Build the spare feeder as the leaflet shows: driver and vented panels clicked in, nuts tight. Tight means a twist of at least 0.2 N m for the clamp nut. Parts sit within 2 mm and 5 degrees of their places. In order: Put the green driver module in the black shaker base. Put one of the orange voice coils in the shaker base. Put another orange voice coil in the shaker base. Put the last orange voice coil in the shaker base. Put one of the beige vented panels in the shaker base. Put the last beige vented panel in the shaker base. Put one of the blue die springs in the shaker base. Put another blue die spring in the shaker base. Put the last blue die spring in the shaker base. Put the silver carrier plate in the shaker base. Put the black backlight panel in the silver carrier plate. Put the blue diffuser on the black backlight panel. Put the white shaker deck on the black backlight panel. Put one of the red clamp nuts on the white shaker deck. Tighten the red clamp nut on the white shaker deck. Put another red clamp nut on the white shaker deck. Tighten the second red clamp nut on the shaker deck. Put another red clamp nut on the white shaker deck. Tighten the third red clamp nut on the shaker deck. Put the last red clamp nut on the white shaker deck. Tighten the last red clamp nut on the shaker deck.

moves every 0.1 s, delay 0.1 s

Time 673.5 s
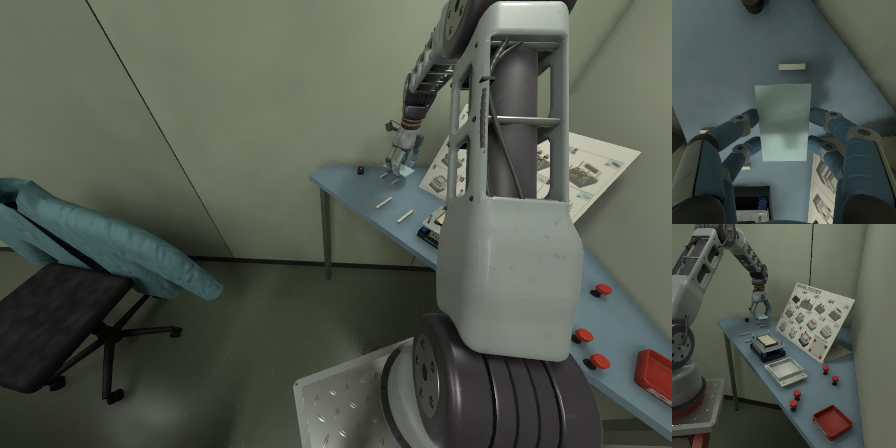C547 R554610423500600501573500568051t519467647i518534647m482534646r482466647e547503342

R522490450
R523492451500500500500
R523493451
R521492451
R520491451
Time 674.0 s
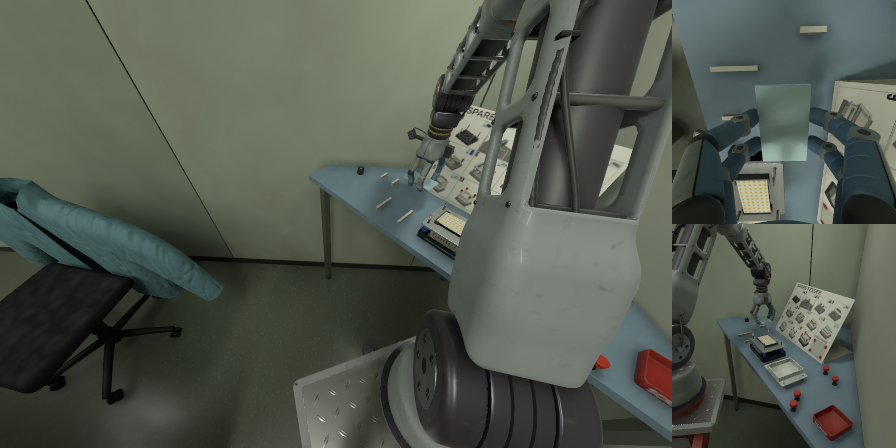C547 R567605397499600502573499568051t519467647i518534647m482534646r482466647e552487324

R521491451500500501500
R521492450
R521493448
R519499451
R517508457500499500500
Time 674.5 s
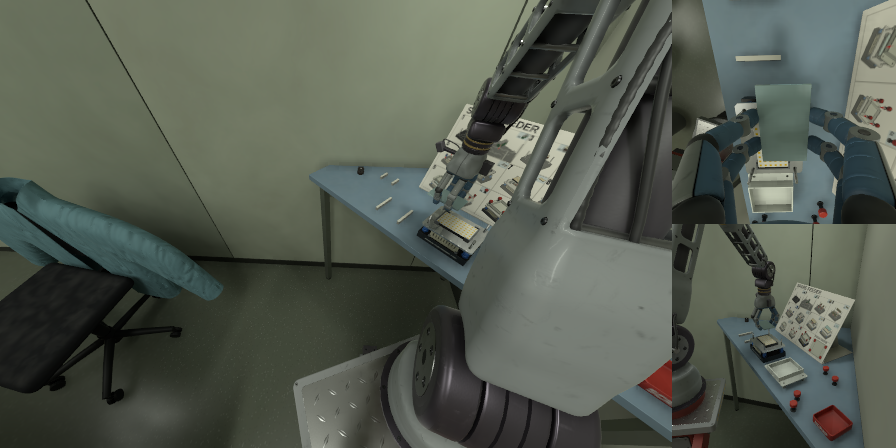C547 R578601371498600502573500568051t519467647i518534647m482534646r482466647e555477305

R512517467
R508522478
R504520489
R501510496
R500502499
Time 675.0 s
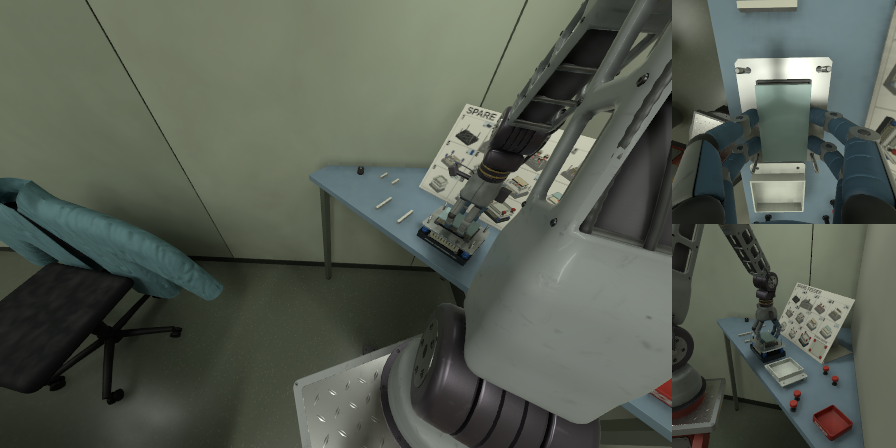C547 R583610358498600502572500569051t519467647i518534647m482534646r482466647e558476301

hold
hold
R500502501498500500500
R500505502497501501500
R500507502
R500506501
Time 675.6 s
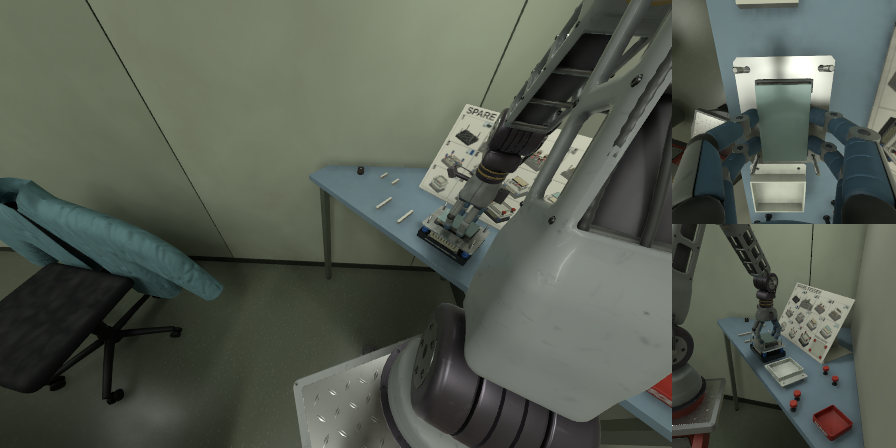C547 R583611358498600500573502569051t519467647i518534647m482534646r482466647e559477303

R500504500
R499503500
hold
hold
hold
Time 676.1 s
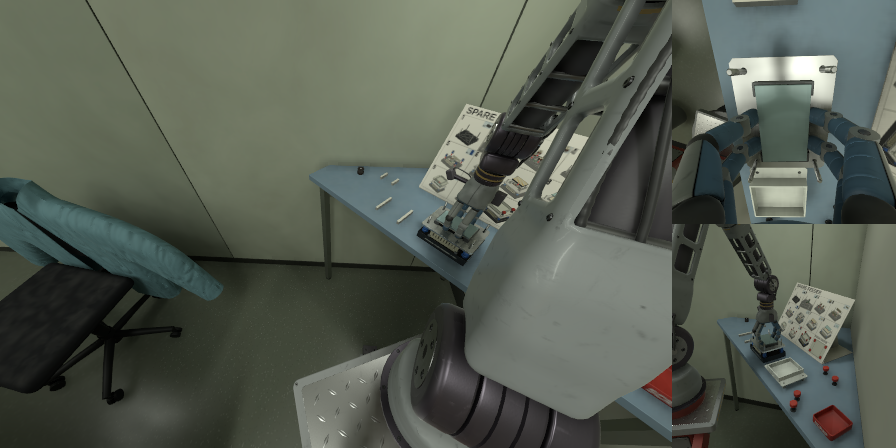C547 R583613359498600500573502568051t519467647i518534647m482534646r482467647e559477304

Rt500505499i500493499m500493499r500507499
R500501500t500499500i500499500m500499500r500501500
Ri500501500m500501500r500499500
hold
Rt500499500i500501500m500501500r500499500
Ri500501500m500501500r500499500
Rt500495500i500505500m500505500r500495500
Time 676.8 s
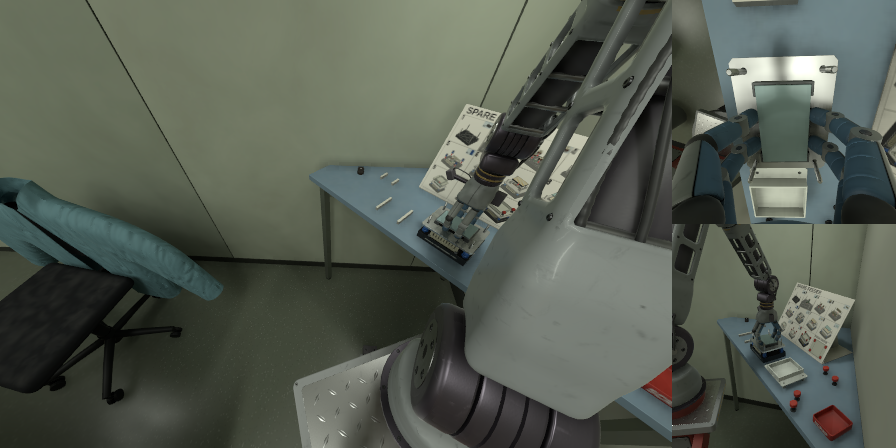C547 R583613359498600500573502568055t519465647i518536647m482536646r482465647e560477304

Rm500504500r500496500
Rt500497500i500503500
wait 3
R500496500
R500489500
R500487500
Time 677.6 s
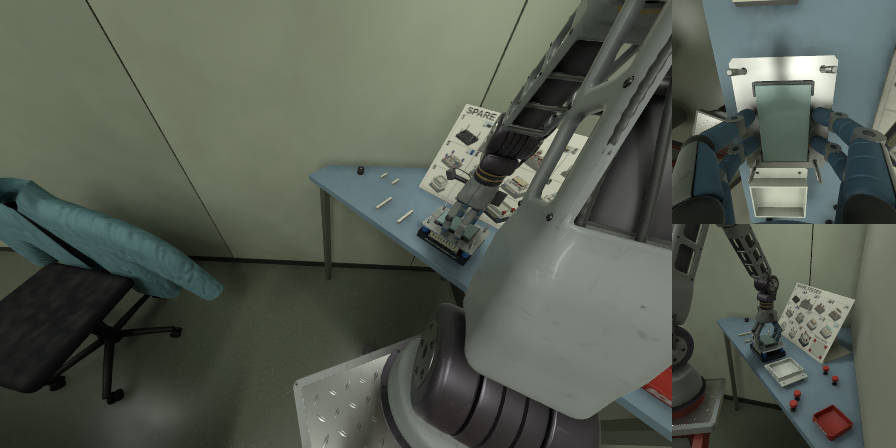C547 R583613358498600499573502568063t519460647i518540647m482539646r482461647e559477304

hold
R500498500
hold
hold
R504492495500495500500t500497500i500503500m500503500r500496500
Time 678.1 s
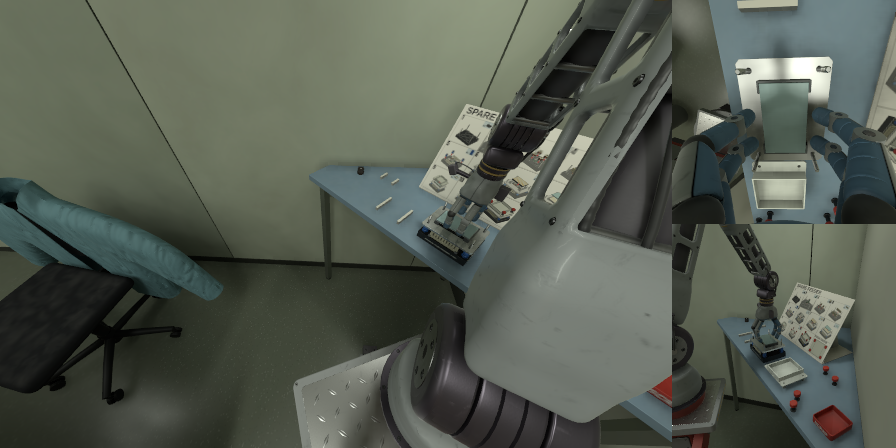C547 R583609358498600500573502568063t519460647i518540647m482540646r482461647e558476302

R508484489500488500500t500493500i500507500m500507500r500493500
R515483481500480500500t500490500i500510500m500510500r500490500
R519488475500473499500t500489500i500511500m500511500r500489500
R522493471500468499500t500489500i500511500m500511500r500488500
R523496470500467499500t500489500i500511500m500511500r500488500
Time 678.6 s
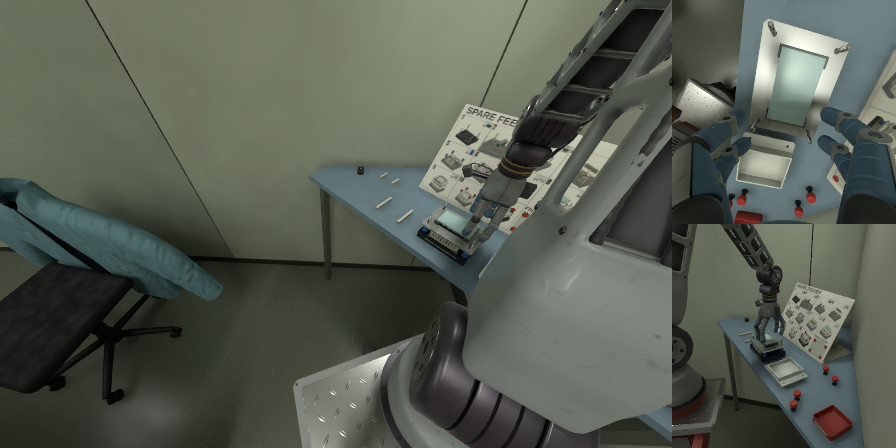C547 R590603350498600499547501588086t519449647i518551647m482551647r482449647e558473294

R523499471500466500500t500489500i500511500m500512500r500489500
R522501471500466500500i500508500
R521503471500466499500
R521505470500466499500
R521508472500466499500
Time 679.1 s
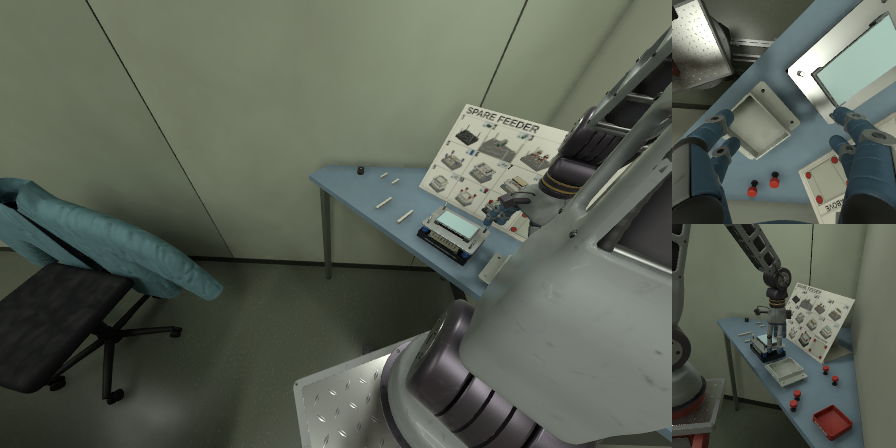C547 R602603334499600500487500599112t519436647i518563647m482564647r482437647e560471286

R521512475500467499500
R517517479500471499500
R513521482500475500500
R508523488500481500500
R504522494500486499500
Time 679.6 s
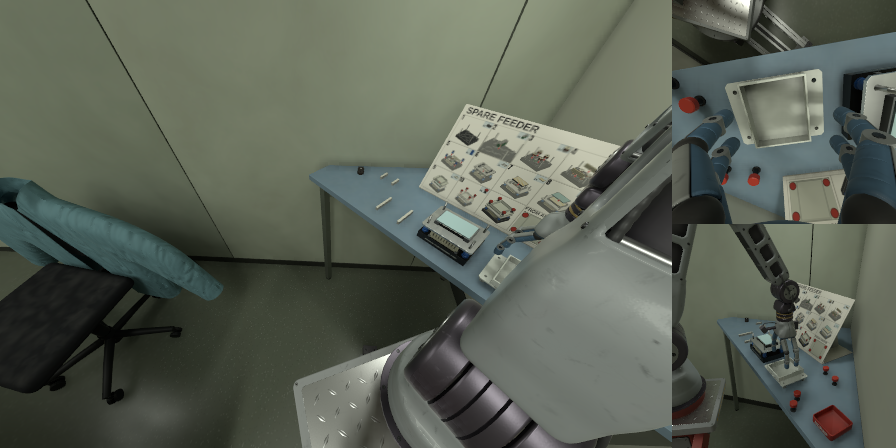C547 R612611323499600500439499579112t519436647i518564647m482564647r482437647e567473286

R501514498
R500505500500498500500
hold
R500500500
R500501500
R501507499
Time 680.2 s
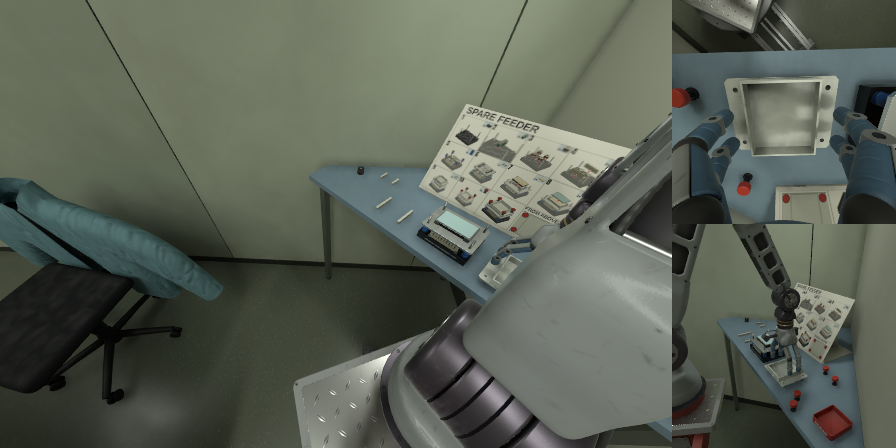C547 R612616322500600500432499573112t519436647i518564647m482564647r482437647e572475288

R501513498
R501515498
R500513499
hold
R500502500
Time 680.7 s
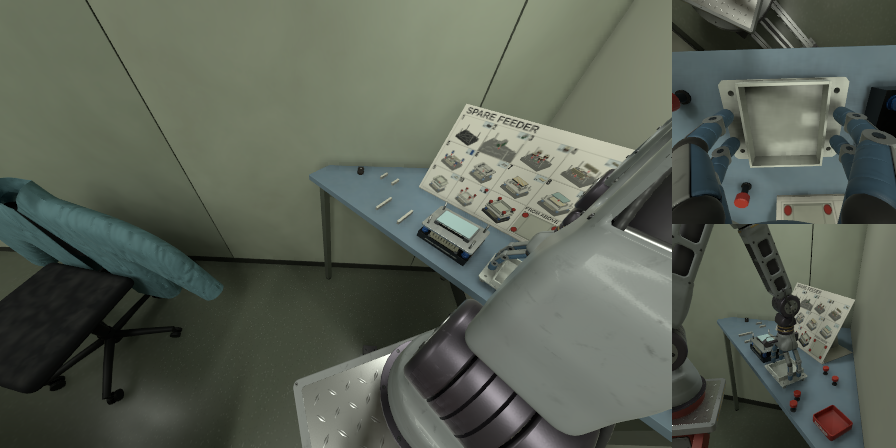C547 R612622322500600500432499573112t519436647i518564647m482564647r482437647e576477291

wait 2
Rt500505500i500498500m500497500r500502500
Rt500506500i500496500m500495500r500504500
hold
Ri500496500m500495500r500504500
Rt500501500i500496500m500495500r500504500
Rt500502500i500496500m500495500r500504500
Rt500502500i500496500m500495500r500504500
Rt500503500i500496500m500501500r500504500
Rt500503500i500496500m500501500r500504500
Rt500503500i500501500r500499500
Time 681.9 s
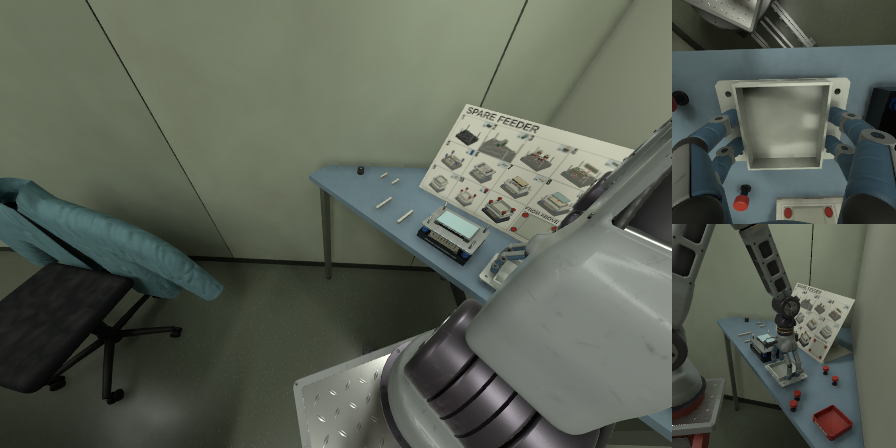C547 R612622322500600500432500573094t519445647i518555647m482556647r482445647e576478292

Rt500499500i500500499m500499500r500501500
Rt500508501i500485501m500485501r500515501
Rt500519500i500469499m500470499r500530499
Rt500527498i500460495m500460495r500541495
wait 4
R500496500
R500490499
R500483499
R500480499
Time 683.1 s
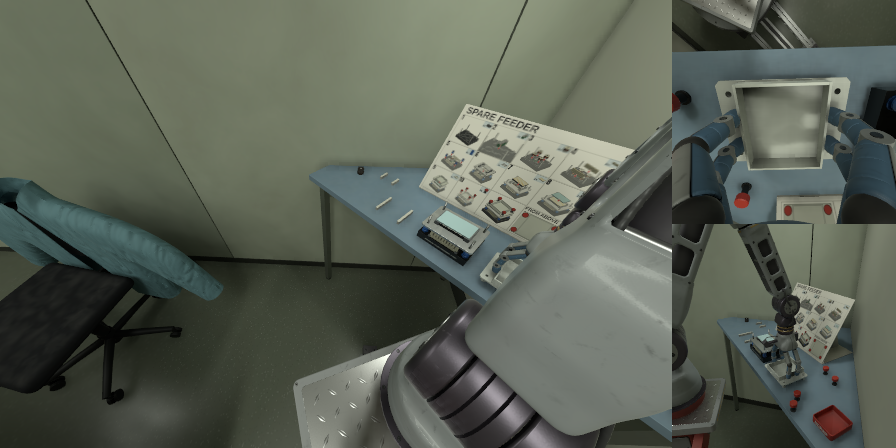C547 R612621322500600500432500573090t519447647i518553647m482553647r482447647e575477291

R500486500
R500494500
hold
hold
R499486501
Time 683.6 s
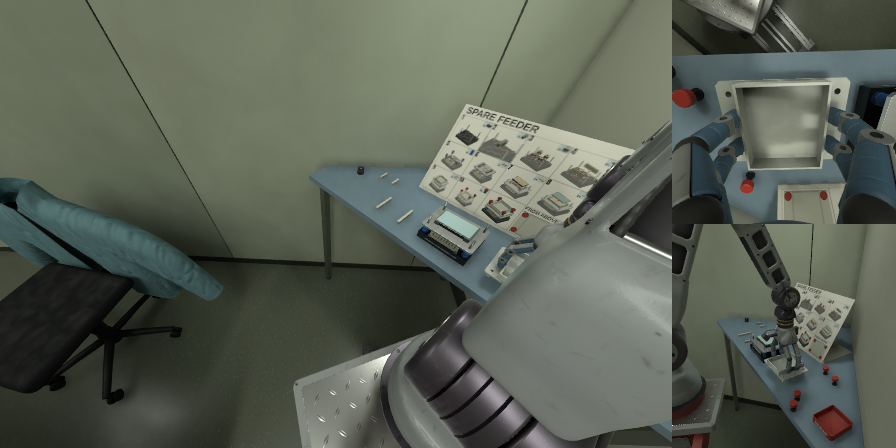C547 R612615321500600500432500573090t519447647i518553647m482553647r482447647e571474287

R497473503
R494467508
R490470513
R485474518
R482479523
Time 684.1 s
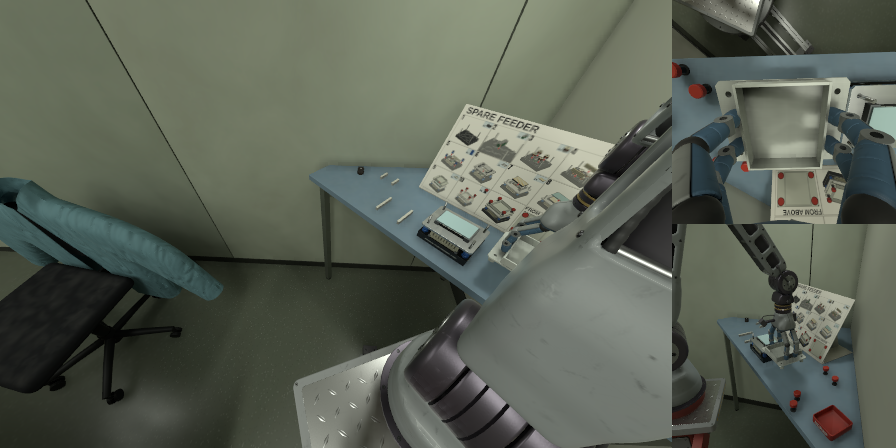C547 R609602325500600500432500573090t519447647i518553647m482553647r482447647e562471282

R478486529
R475491534
R471496540
R468499542
R467500542
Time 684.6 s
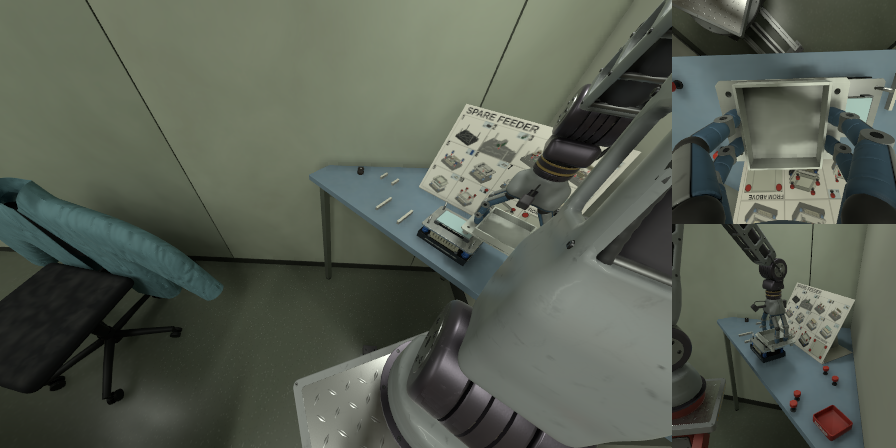C547 R595596342500600500432500573090t519447647i518553647m482553647r482447647e556470284

R469500539
R476504532
R484508523
R492506512
hold
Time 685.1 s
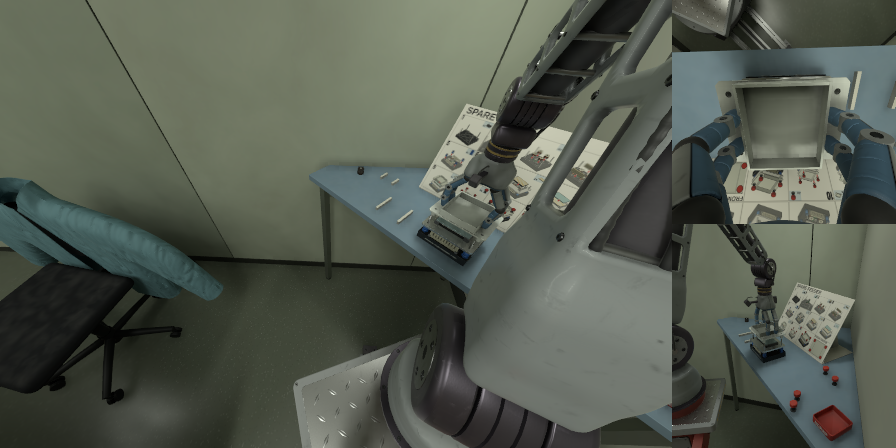C547 R582598359500600500432500573090t519447647i518553647m482553647r482447647e554472293

hold
R501500500
hold
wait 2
R501500500
hold
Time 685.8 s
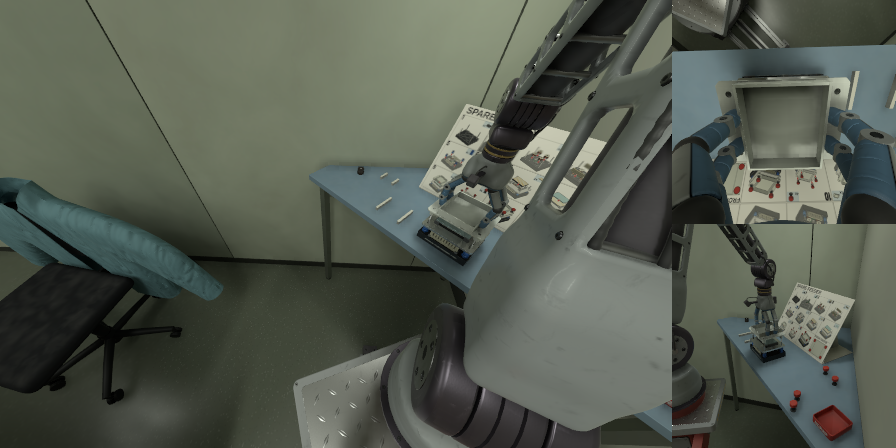C547 R582599359500600500432500573090t519447647i518553647m482553647r482447647e554473294

hold
hold
R500501500
R500503500
R500504500
R500505500
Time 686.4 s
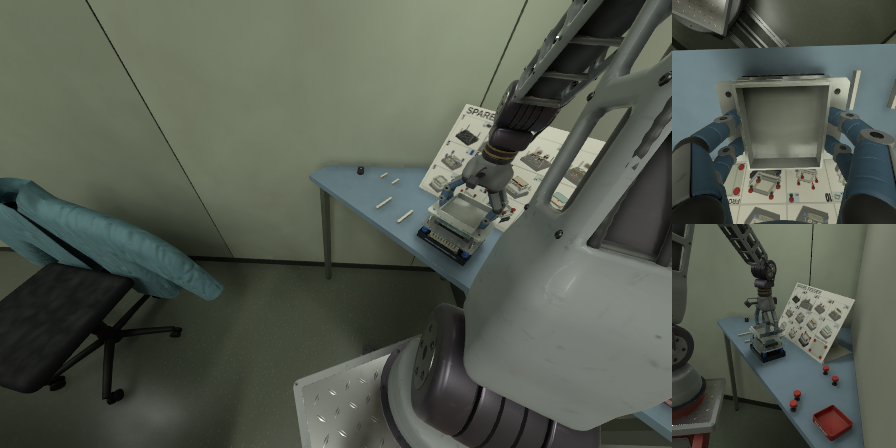C547 R583600359500600501432499573090t519447647i518553647m482553647r482447647e554473295

R500505500
R500505500
R500503500
hold
hold
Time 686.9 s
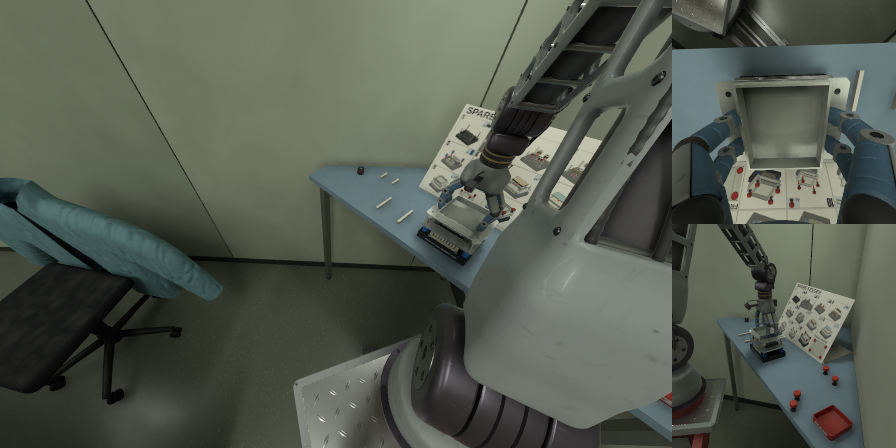C547 R583602359500600500432500573090t519447647i518553647m482553647r482447647e555473297

R500508500
R500516500
R499517501
R499511501
R499506501
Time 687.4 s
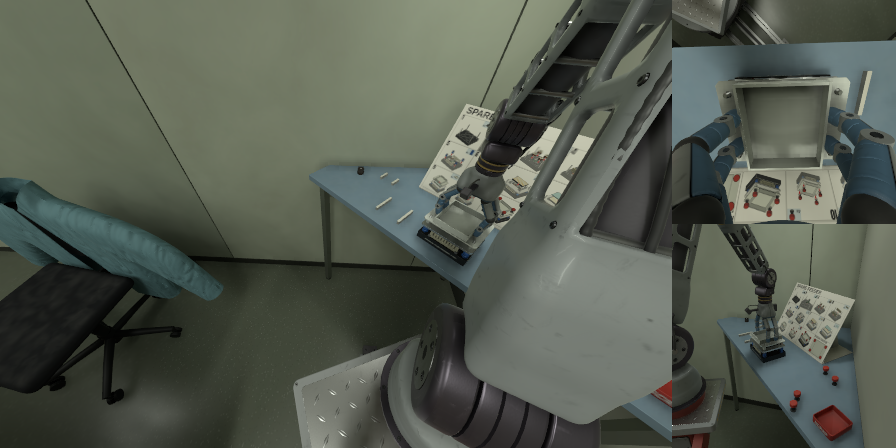C547 R582607359500600500432500573090t519447647i518552647m482553647r482447647e557475300

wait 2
R500502500t500513500i500481500m500481500r500521500
Rt500501500i500500501m500500501r500500501
Rt500499500i500501500m500501500r500499500
hold
Ri500501500m500501500r500501500
Rt500499500r500500501
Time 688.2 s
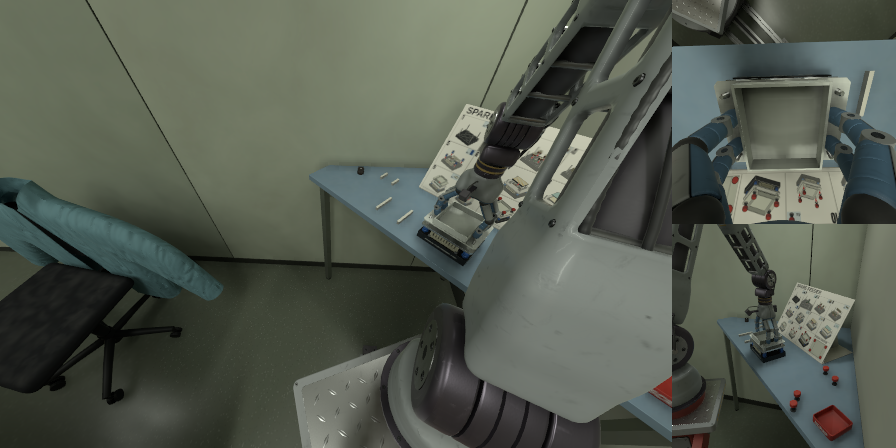C547 R582608359500600500432500573095t519444647i518555647m482555647r482444647e557475301

Rt500496500i500504500m500504500r500496500
Rt500492500i500506500m500507500r500492500
Rt500494500m500505500r500491499
Rt500498500r500496500
Rr500501500
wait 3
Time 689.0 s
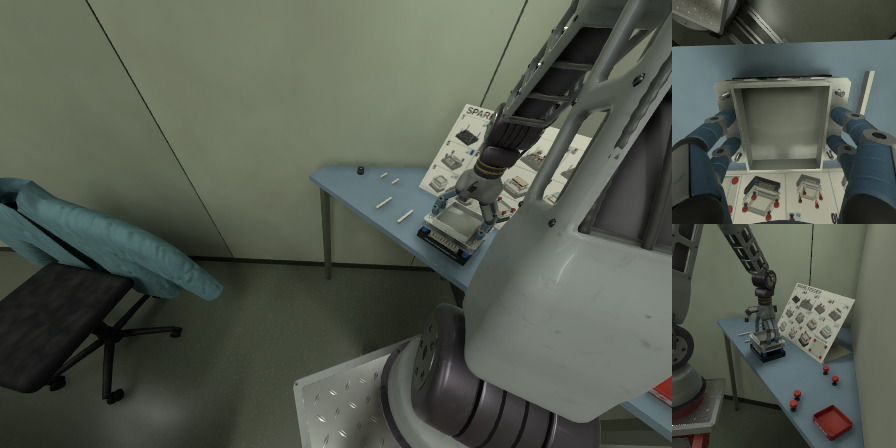C547 R582608359500600500432500573107t519438647i518561647m482561647r482438647e557476301

R500493500
R500482499
R500480499
hold
R500498500
